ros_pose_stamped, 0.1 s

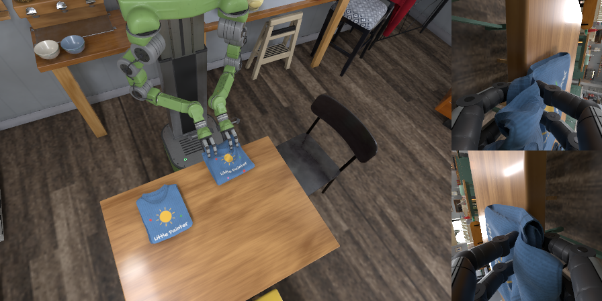R 440 -54 9, 87 1 -49, -49 0 -87, 5, tips 18 -13 145, 18 7 143, -18 7 143, -18 -13 145. L 441 73 8, 87 1 -49, 49 0 87, 6, tips 19 13 145, 18 -9 143, -18 -9 144, -18 13 145. Base. Camera 1042 -340 1205, -43 26 -86, 43 90 6
right_pose: {position: {x: 0.4403, y: -0.0539, z: 0.0086}, orientation: {x: -0.613, y: 0.610, z: -0.353, w: 0.358}}
right_gripper: {position: 0.0046}
right_thumb: {thumb_x: 0.0185, thumb_y: -0.0131, thumb_z: 0.1449}
right_index: {index_x: 0.0184, index_y: 0.0075, index_z: 0.1429}
right_middle: {middle_x: -0.0184, middle_y: 0.0075, middle_z: 0.1434}
right_ring: {ring_x: -0.0184, ring_y: -0.0126, ring_z: 0.1445}
left_pose: {position: {x: 0.4406, y: 0.0728, z: 0.0084}, orientation: {x: 0.608, y: 0.613, z: 0.358, w: 0.356}}
left_gripper: {position: 0.0060}
left_thumb: {thumb_x: 0.0185, thumb_y: 0.0131, thumb_z: 0.1451}
left_index: {index_x: 0.0184, index_y: -0.0090, index_z: 0.1432}
left_middle: {middle_x: -0.0184, middle_y: -0.0093, middle_z: 0.1436}
left_ring: {ring_x: -0.0184, ring_y: 0.0131, ring_z: 0.1453}
base: {forward: 0.0000, left: 0.0000, turn_left: 0.000}

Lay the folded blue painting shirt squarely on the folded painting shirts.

right_pose: {position: {x: 0.4387, y: -0.0541, z: 0.0088}, orientation: {x: -0.606, y: 0.602, z: -0.367, w: 0.368}}
right_gripper: {position: 0.0000}
right_thumb: {thumb_x: 0.0185, thumb_y: -0.0012, thumb_z: 0.1404}
right_index: {index_x: 0.0184, index_y: -0.0055, index_z: 0.1374}
right_middle: {middle_x: -0.0184, middle_y: -0.0070, middle_z: 0.1370}
right_ring: {ring_x: -0.0184, ring_y: 0.0054, ring_z: 0.1371}
left_pose: {position: {x: 0.4394, y: 0.0732, z: 0.0084}, orientation: {x: 0.602, y: 0.606, z: 0.369, w: 0.366}}
left_gripper: {position: 0.0000}
left_thumb: {thumb_x: 0.0185, thumb_y: 0.0011, thumb_z: 0.1405}
left_index: {index_x: 0.0184, index_y: 0.0051, index_z: 0.1377}
left_middle: {middle_x: -0.0184, middle_y: 0.0057, middle_z: 0.1371}
left_ring: {ring_x: -0.0184, ring_y: -0.0064, ring_z: 0.1373}
base: {forward: -0.0001, left: 0.0000, turn_left: 0.000}
